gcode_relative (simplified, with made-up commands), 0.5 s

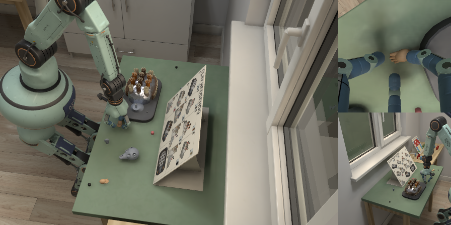R 286 -101 24, 0 0 -100, 85 53 0, 34, tips 0 -24 146, 23 14 147, -20 12 146. Base. Camera 587 -961 1210, -6 62 -78, 99 13 2

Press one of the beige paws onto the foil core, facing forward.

G91 G1 X-0.9 Y-15.1 Z0.3 A0.0 B0.0 C0.0 S32.7
M100 (index) -2.5 -1.6 -0.7
